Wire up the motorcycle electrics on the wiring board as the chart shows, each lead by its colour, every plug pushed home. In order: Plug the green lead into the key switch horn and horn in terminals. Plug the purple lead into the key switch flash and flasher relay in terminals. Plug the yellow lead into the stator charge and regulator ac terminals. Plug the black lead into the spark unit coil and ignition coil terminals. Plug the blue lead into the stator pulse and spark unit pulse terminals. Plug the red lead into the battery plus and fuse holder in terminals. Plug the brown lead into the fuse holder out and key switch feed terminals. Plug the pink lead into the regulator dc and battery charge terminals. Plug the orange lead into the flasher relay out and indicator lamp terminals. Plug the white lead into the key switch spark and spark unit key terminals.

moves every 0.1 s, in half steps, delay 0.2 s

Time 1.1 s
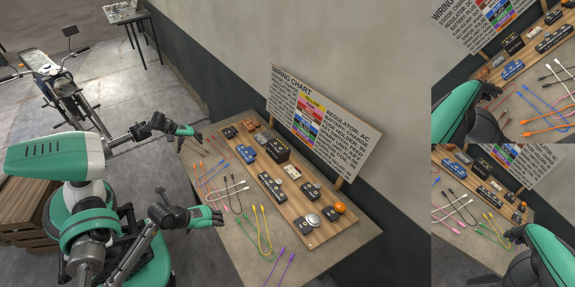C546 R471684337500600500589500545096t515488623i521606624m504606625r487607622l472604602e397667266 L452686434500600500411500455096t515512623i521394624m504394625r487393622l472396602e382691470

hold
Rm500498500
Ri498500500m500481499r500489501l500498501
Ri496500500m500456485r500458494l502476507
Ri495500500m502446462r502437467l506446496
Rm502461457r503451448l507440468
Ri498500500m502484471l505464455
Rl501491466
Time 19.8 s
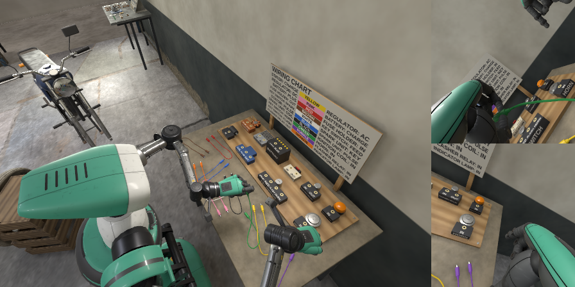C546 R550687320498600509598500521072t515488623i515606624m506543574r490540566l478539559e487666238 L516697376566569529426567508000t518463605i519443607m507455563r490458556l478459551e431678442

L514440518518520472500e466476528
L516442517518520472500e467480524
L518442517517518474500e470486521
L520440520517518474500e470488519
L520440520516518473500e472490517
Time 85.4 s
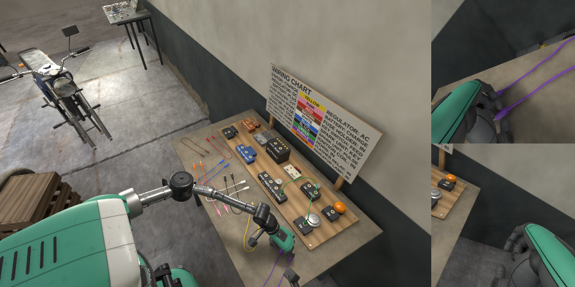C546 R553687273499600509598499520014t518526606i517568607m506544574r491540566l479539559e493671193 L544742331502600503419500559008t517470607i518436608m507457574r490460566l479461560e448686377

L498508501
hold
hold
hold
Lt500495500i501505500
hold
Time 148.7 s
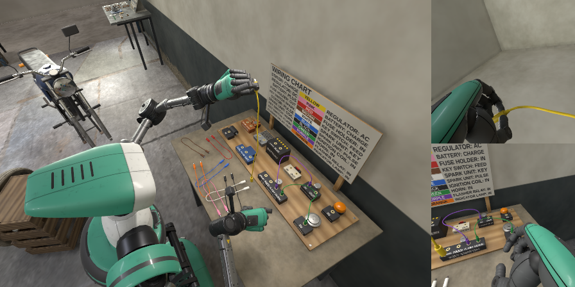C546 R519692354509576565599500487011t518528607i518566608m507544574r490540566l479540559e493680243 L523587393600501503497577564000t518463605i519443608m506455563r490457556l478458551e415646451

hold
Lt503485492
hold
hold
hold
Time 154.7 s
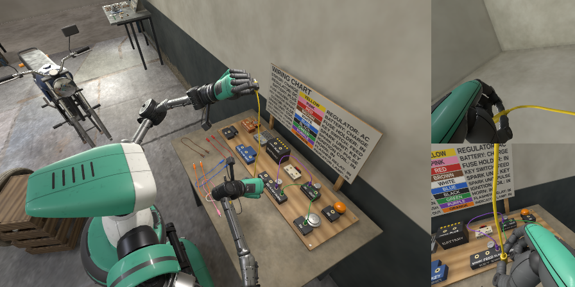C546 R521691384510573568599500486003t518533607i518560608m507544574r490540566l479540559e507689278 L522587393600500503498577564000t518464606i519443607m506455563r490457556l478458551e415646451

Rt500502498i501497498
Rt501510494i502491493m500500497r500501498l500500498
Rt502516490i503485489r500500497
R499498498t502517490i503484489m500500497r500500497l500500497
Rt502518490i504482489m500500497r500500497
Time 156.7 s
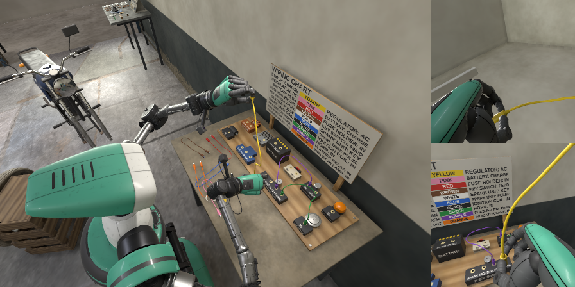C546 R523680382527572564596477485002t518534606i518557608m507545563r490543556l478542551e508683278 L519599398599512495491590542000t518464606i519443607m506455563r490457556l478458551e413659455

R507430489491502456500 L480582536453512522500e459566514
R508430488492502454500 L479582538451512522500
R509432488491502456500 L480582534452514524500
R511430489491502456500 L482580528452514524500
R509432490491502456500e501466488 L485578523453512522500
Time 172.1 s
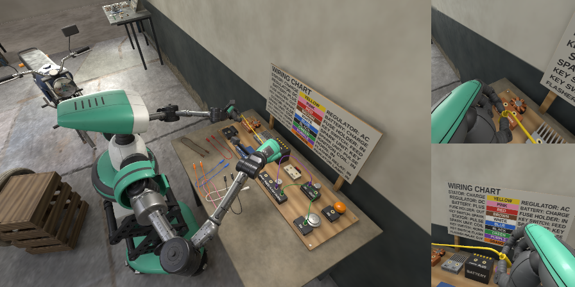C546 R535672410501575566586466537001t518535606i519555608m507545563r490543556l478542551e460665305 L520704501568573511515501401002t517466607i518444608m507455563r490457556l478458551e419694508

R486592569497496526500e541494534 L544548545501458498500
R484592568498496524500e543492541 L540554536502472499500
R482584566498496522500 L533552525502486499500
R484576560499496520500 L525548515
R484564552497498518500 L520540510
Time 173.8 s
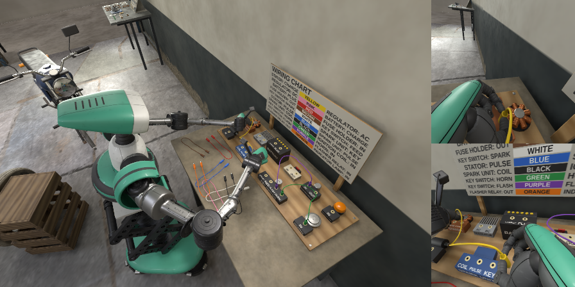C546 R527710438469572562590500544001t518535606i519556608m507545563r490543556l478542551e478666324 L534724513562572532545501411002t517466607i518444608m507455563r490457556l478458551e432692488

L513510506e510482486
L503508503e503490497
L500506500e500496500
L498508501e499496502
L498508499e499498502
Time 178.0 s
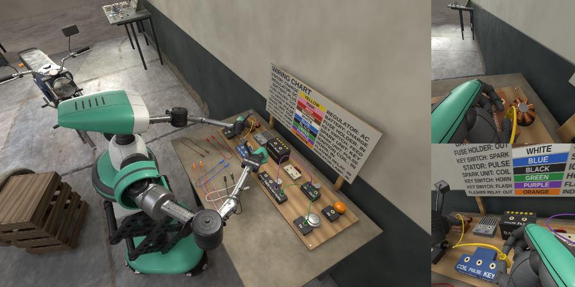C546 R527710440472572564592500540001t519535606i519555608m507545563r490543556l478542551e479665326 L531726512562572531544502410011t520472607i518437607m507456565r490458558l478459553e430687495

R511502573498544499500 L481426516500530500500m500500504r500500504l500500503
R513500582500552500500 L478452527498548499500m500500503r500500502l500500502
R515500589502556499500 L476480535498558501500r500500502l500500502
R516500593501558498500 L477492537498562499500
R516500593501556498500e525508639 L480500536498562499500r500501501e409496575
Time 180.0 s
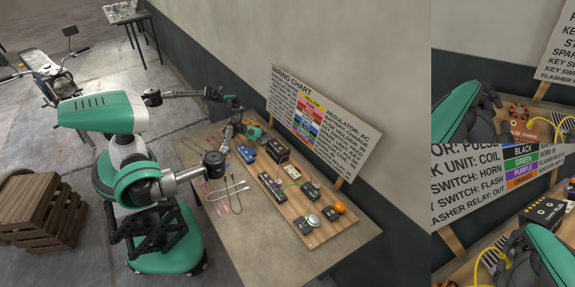C546 R545726490539572558583499444001t520535606i519555607m507545563r490543556l478542551e481678397 L518709526554572457438500422011t517472607i518434608m507457574r490460566l478461559e391679531

hold
hold
hold
hold
hold
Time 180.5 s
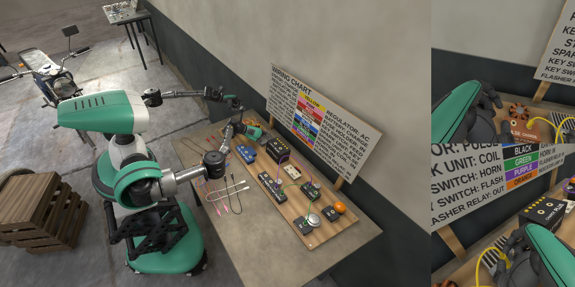C546 R545726491539572558583499444001t519535606i519555607m507545563r490543556l478542551e481678397 L518710526554572457438500422011t517472607i518434608m507457574r490460566l478461559e391679531

R504502507502500494500
R508504515504500486500
R510508517503498482500
R510508515502498484500
R506508510503500490500
R503506503
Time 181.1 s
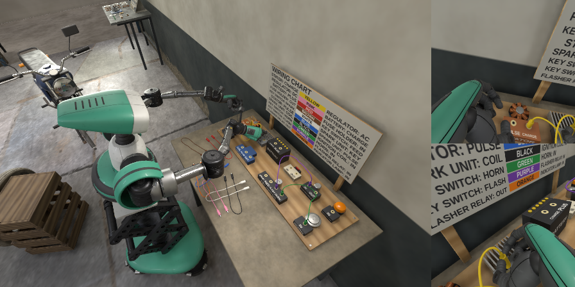C546 R547726493544568559583494444001t519535606i519555607m507545563r490543556l478542551e480679399 L518710526554572457438500422011t517472607i518434608m507457574r490460566l478461559e391679531

R500506500t501519488i504482488
R498506499
R498508499e499496502
R499508498
hold
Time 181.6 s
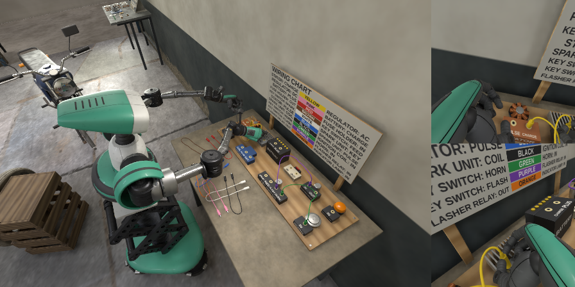C546 R547728494547565560583491444000t519535606i519556608m507545563r490543556l478542551e478681401 L518709526554572457438500422011t517472607i518434608m507457574r490460566l478461559e391679531

hold
hold
R497502497498500501500
R495502497495500503500
R493502494495500505500
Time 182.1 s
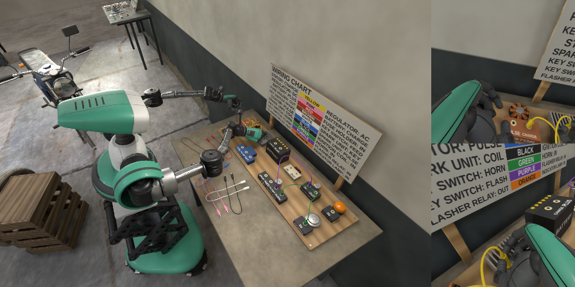C546 R547729494547565560583491444000t519535605i519556608m507545563r490543556l478542551e478681401 L518709526554572457438500422011t517472607i518434608m507457574r490460566l478461559e391679531

R493504494495500505500
R495506495493500504500
R495510497493502504500
R494514498
R494520498
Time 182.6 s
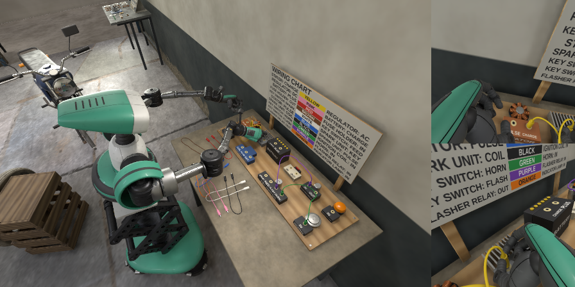C546 R547729493546569556583490445000t519535606i519556608m507545563r490543556l478542551e478680402 L518710526554572457438500422011t517472607i518434608m507457574r490460566l478461559e391679531

R496522499 L501500498
R496524499
R496524499
R496524499
hold
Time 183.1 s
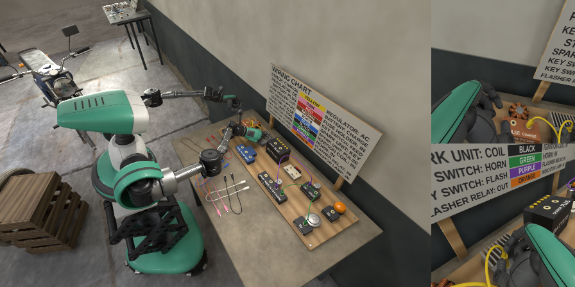C546 R547731493546570555582490444000t520536605i519556608m507545563r490543556l478542551e477681403 L518710526554572457438500422011t517472607i518434608m507457574r490460566l478461559e391679531

R497522497 L502500501
R497522497499500504500
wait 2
R497514497t499515493i503484489m500499501r500500501 Lt500498500i500501500
R496506499t498506498i501494495m500499505r500499504l500500502 Lt501494498i501505498m500500499r500500499l501500499
R498502499t497496502i499507499m500498508r500498508l501498504 Lt500499499i500501499m500499500r500500501l501500500
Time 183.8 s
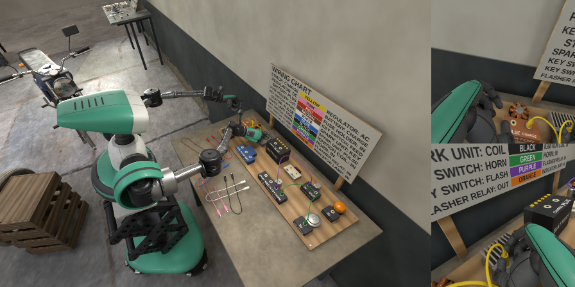C546 R547731493546570555583490445000t520537604i519556608m507545563r490543556l478542551e477682403 L517709526554572457438500422011t517472607i518434608m507457574r490460566l478461559e391680531

R497498497t497490503i498511500m500500506r500499506l501497507 Lt500495498i501505498m500500499r500500499l500500499
R489490487t498489503i499511501m500500503r500500502 Lt500501501i500500501m500500501r500500501l500500501
R483478479501500498500i499506500m499500504r500500502l500499504 L499498496t500499500i500502500m499500500r500500499l500501500
R476462473t500498500i500501500e526472459 L493502479501506502500t499502501i499498501m500500501r500500501l500500501
R472444474501500498500m500500503r500500502e526462459 L489506458507512504500t500501501
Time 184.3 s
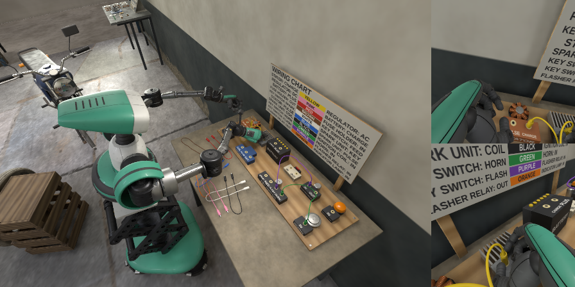C546 R546731492545571555583491444012t517528607i517567608m507544570r490541563l479539558e479681401 L518710526554572457438500422004t518467605i518439606m507457573r490460565l479461559e391680531

R470420473500498500500r500499501e525454455 L479510430511518507500i500499501m500500501
R467406468498496501500r500499501e524450449 L473514410514524508500
R471406445491490504500r500499501e526444426 L468514396516528509500
R478420420484484504500e526448403 L468518390518530509500
R487434401479480507500e520454387 L473516387520532510500
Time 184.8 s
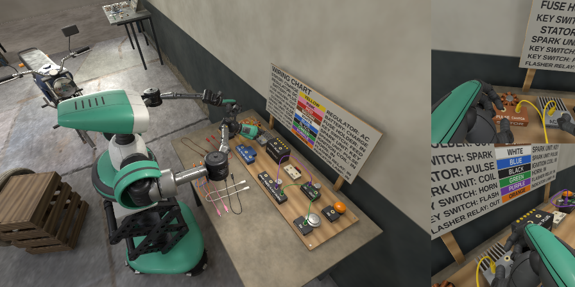C546 R538713484544571555584490446015t517526607i517568608m506544574r490540565l479539560e487669386 L513712511545578456427503432007t518469607i518437608m506457574r490460566l479461560e390679532

R492450392477476508500e510458378 L475518386520532512500
R497462387475474510500e500468376 L474516387518532511500
R502470387475474510500e491474381 L471516386518532511500
R500474386474472512500e481480385 L471518386518532511500
R498474384474472512500e471480384 L471516386518530511500
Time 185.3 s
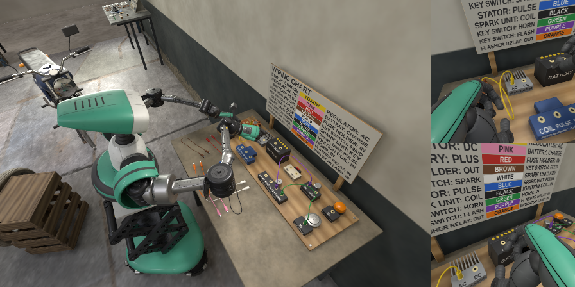C546 R535700461532581549592486463015t517526607i517568608m506544574r490540566l479539560e489660362 L506716485528587460413506452007t518469607i518437608m506457574r490460566l479461560e394679530

R497476381472472511500 L470518388518530511500
R497474381473472509500 L469514392518530509500e552490470
R496476385475472510500 L472514405516526509500
R497478387475474510500 L476514421512522508500
R499480390475474510500 L485512442509516506500
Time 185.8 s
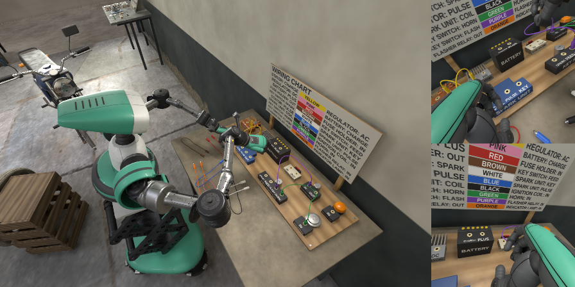C546 R534694428513593533599489491015t517526607i517568608m506544574r490540566l479539560e480657329 L498721455509595471402503480007t518469607i518437608m506457574r490460566l479461560e408677523

R498480392475474510500 L490506460505510503500
R498478406477476508500 L495502480
R496480422479480507500 L498500493500502500500
R498484446486486505500 L500500500
R499490465491492504500
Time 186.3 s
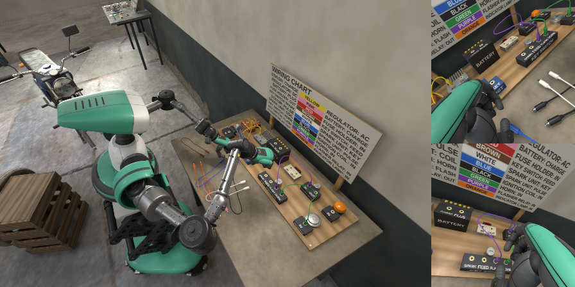C546 R533689401501599515599497514015t517526607i517568608m506544574r490540566l479539560e470659314 L494723444502597476401500490007t518469607i518437608m506457574r490460566l479461560e413677519

R501496482495496503500
R500498494498498501500
hold
hold
B498498500
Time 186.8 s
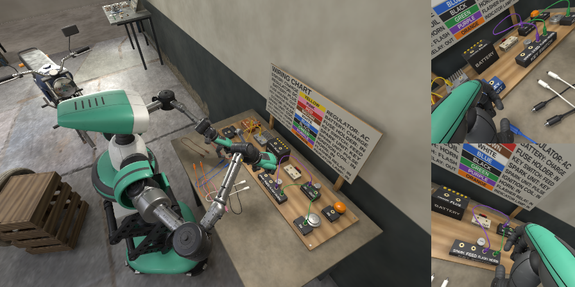C546 R533687394498600509598500520015t517526607i517568608m506544574r490540566l479539560e468660313 L494724444502597476400500490007t518469607i518437608m506457574r490460566l479461560e413677519

B492492500
B483483500
B475475500
B471470500
B470469499
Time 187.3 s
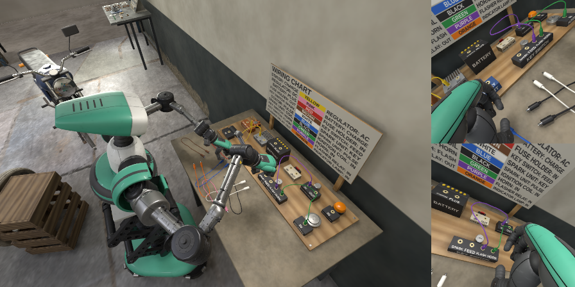C546 R530688388498600509598500520015t517526607i517568608m506544574r490540566l479539560e465660305 L492724437502597475400500490007t518469607i518437608m506457574r490460566l479461560e410677511

R500500500 B473472499
B479478500
B487487500
hold
hold
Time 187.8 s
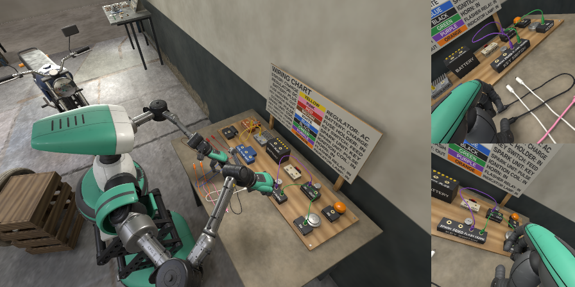C546 R525687370498600509598500520015t517526607i517568608m506544574r490540566l479539560e461660290 L487723419502597476400500490007t518469607i518437608m506457574r490460566l479461560e406677496

hold
hold
hold
hold
hold
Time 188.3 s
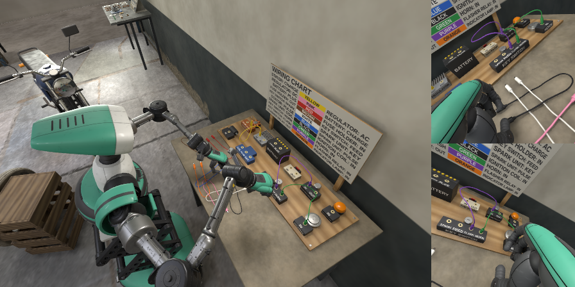C546 R525687370498600509598500520015t517526607i517568608m506544574r490540566l479539560e460660288 L487724419502597476400500490007t518469607i518437608m506457574r490460566l479461560e405677494

hold
L503514503508498500500
L508532502520498501500
L514552504530496504500
L517564507534496503500
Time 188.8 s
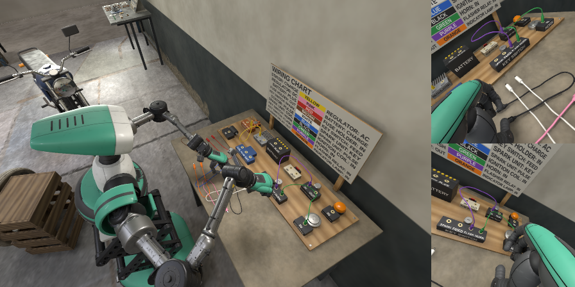C546 R525687370498600509598500520015t517526607i517568608m506544574r490540566l479539560e460660288 L487727420502598482401500490007t518469607i518437608m506457574r490460566l479461560e407678493

L512562508531496502500
L507552504522498502500e524506473
L501538502512498501500
L498528499
L496520499
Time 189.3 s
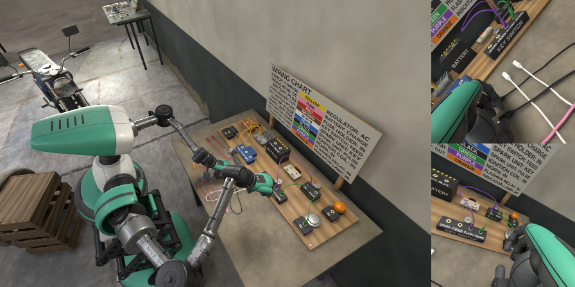C546 R525687370498600509598500520015t517526607i517568608m506544574r490540566l479539560e460660288 L490741422499600503401500487007t518469607i518437608m506457574r490460566l479461560e414680485

L496516499
L498510499
hold
hold
Lt500501500
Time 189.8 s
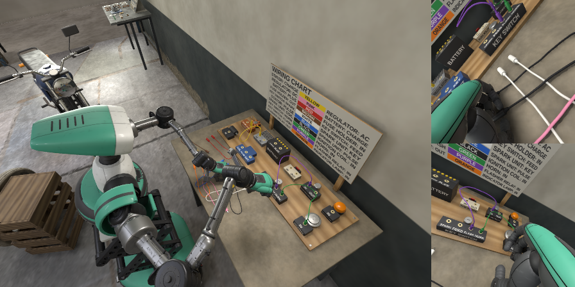C546 R525687370498600509598500520015t517526607i517568608m506544574r490540566l479539560e460660288 L489744422500600504401500487007t518469607i518437607m506457574r490460566l479461560e414681485

Lt500495500i500504501
hold
Li501505501
Lt500501500i500501500
Lt500497497i501506497m500500499r500500499l500500499
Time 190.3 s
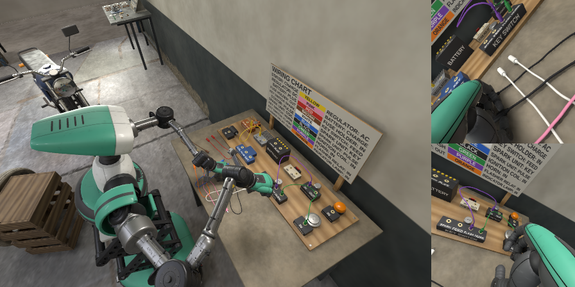C546 R525687370498600509598500520015t517526607i517568608m506544574r490540566l479539560e460660288 L490744422500600504401500487002t518465607i518440608m506457574r490460566l479461560e414681485

Lt501489492i502512492m500500497r500500497l501500497
Lt502483489i503516490
Lt502484491m500500497r500500497l501500497
Lt502484492i503516492m500500497r500500497
Lm500500497r500500497l500500498
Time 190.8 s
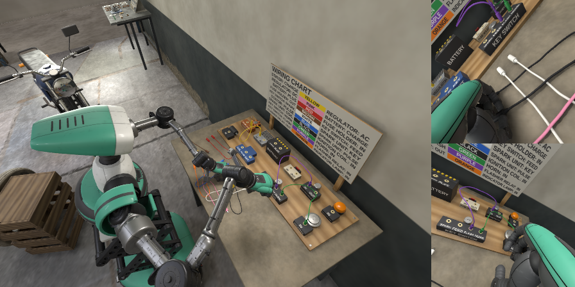C546 R525687370498600509598500520015t517526607i517568608m506544574r490540566l479539560e460660288 L489744422499600504401500487000t518463604i519443606m506457572r490460563l479461557e414682485

Li503516491m500500497r500500497l500500498
Lt503484491i503516490m500500497r500500497l500499498
L500498500
L500492500m500500497r500499498l500499498
L500482500
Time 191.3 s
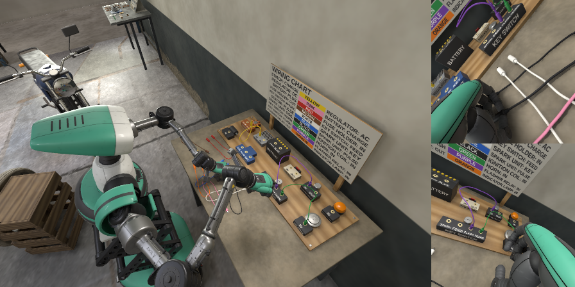C546 R525687370498600509598500520015t517526607i517568608m506544574r490540566l479539560e460660288 L489744421500600504401500487000t518463605i519443607m506457567r490460559l479460554e414681485

L500466500501500498500
L500452500502502494500m500499498r499499499l500499499
L505440503506506485500
L509434506511512476500
L509432511515514469500m500499500r500499499e486468521
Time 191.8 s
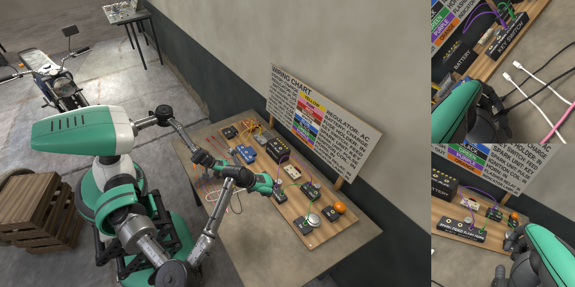C546 R525687370498600509598500520015t517526607i517568608m506544574r490540566l479539560e460660288 L490735422504600505401505488000t518463605i519443607m506456563r490459557l478459552e414678486

L509432513516516465500e484468522
L509432511514516464500e479472523
L509434511514516464500e477478523
L509434513516516465500
L509438513516516465500
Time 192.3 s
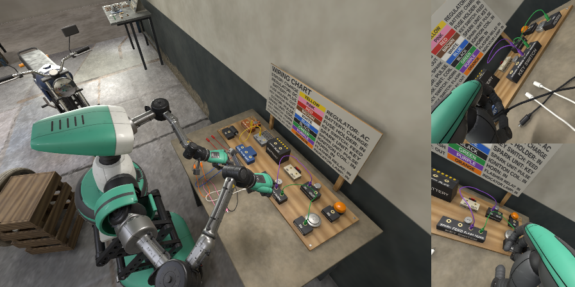C546 R525687370498600509598500520015t517526607i517568608m506544574r490540566l479539560e460660288 L494717425534593515406534504000t518463605i519443607m506455563r490458556l478458551e409671492

L509436513516516465500
L508436515514516464500
L509436513513516466500e474488520
L511434511513514466500e476486518
L511434511515514467500e476488518
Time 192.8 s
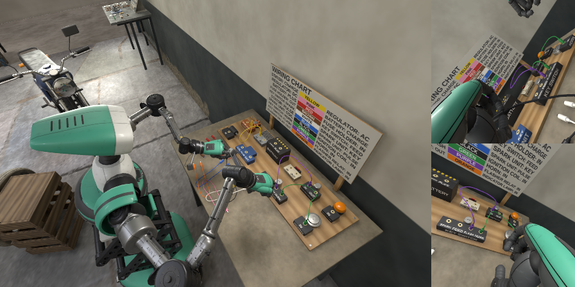C546 R525687370498600509598500520015t517526607i517568608m506544574r490540566l479539560e460660288 L497700429563575520422559523000t518463605i519443607m506455563r490458556l478458551e403668497

L513434512515514467500e477496517
L511434513513516466500e475498516
L509436513513516468500e475498514
L507438512513514468500e475502516
L509436511513514468500e480504511
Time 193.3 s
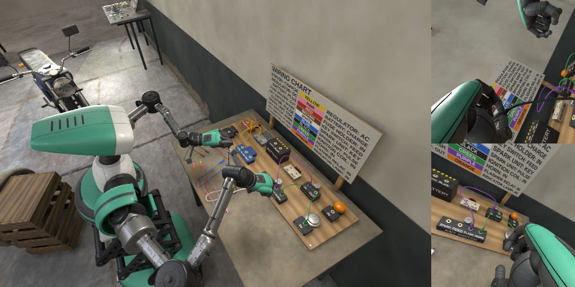C546 R525687370498600509598500520015t517526607i517568608m506544574r490540566l479539560e460660288 L501683432583552519445574540000t518463605i519443607m506455563r490458556l478458551e397666502

L509440511513514468500e480508511
L509438511512514470500e483508510
L511436513512514470500e485510508
L512436516513514468500e490514506
L514434518513514468500e493516502
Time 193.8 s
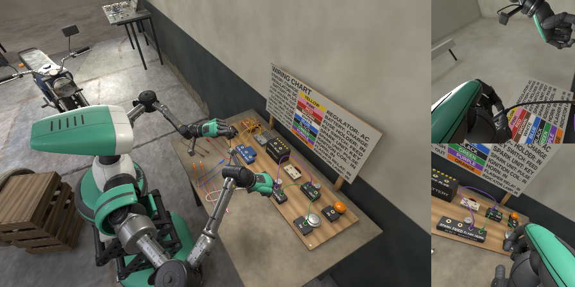C546 R525687370498600509598500520015t517526607i517568608m506544574r490540566l479539560e460660288 L503668434595529513469579553000t518463605i519443607m506455563r490458556l478458551e393667504

L514436516512514470500e496520501
L509446511511512474500e501518498
L506462508507508481500
L503476505503506488500
L501488502502502494500
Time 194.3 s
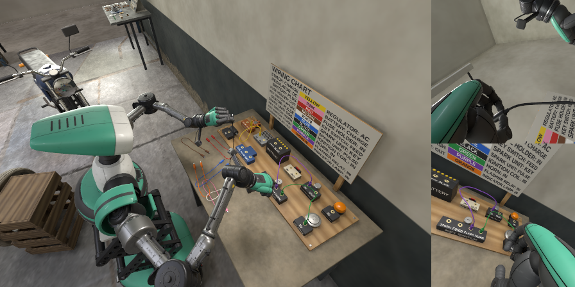C546 R525687370498600509598500520015t517526607i517568608m506544574r490540566l479539560e460660288 L507651437600503504496577564000t518463605i519443607m506455563r490458556l478458551e391671504

L500498500
hold
hold
hold
hold
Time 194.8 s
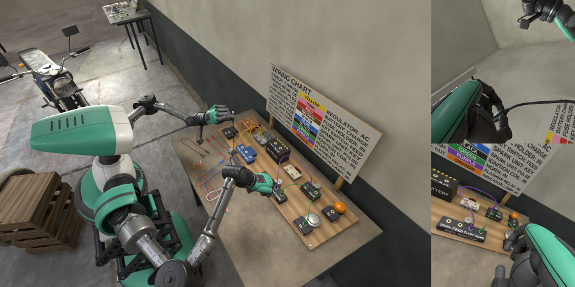C546 R525687370498600509598500520015t517526607i517568608m506544574r490540566l479539560e460660288 L507650438600500503498577564000t518463605i519443607m506455563r490458556l478458551e391672504

hold
hold
hold
hold
hold
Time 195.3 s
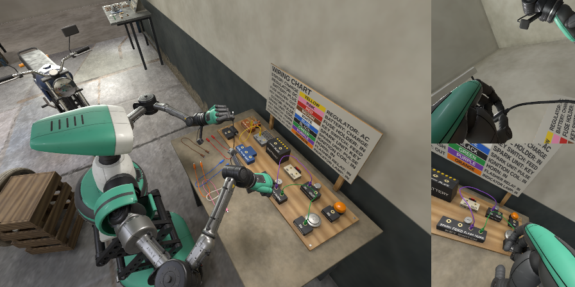C546 R525687370498600509598500520015t517526607i517568608m506544574r490540566l479539560e460660288 L507650437600500503498577564000t518463605i519443607m506455563r490458556l478458551e391672504

Lt503485492i504516489r500499500
hold
hold
hold
hold
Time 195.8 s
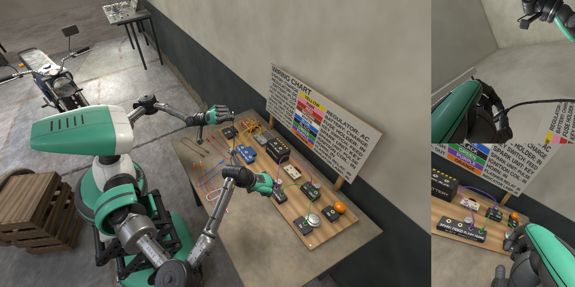C546 R525687370498600509598500520015t517526607i517568608m506544574r490540566l479539560e460660288 L507650437600500503498577564000t519464605i519443607m506455563r490457556l478458551e391672504

Rt500501499i500499499 L500488500
Rt500505498i501495498m500500498r500500499l500501499 L500476500
Rt500502499i500498499m499500500r500501500l500501500 L498462499
Rt500505499i500495499m500500498r500501498l500500499 L498454499
Rt500499501i500500501m500500501r500500501l500500501 L500440500e502462499
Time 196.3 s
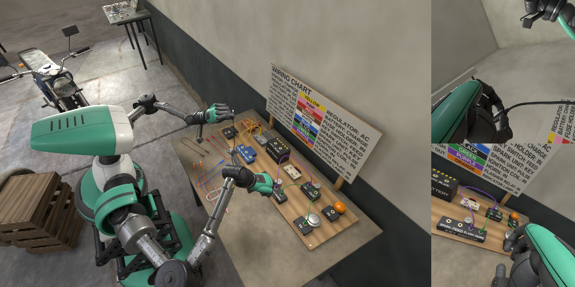C546 R525687370498600509598500520010t518529605i518565606m506544573r490540565l479539559e460660288 L507646437600500503498577564000t519464605i519443607m506455563r490457556l478458551e391670504

Rt500503499i500497499m500500499r500500499l500500499 L500430500e503452497
Rt500498501i500502501m500500502r500500501l501500501 L498424499e501450496
Rm500500501 L496424499e499454496
L496424501e497454495
L496422501e498454493
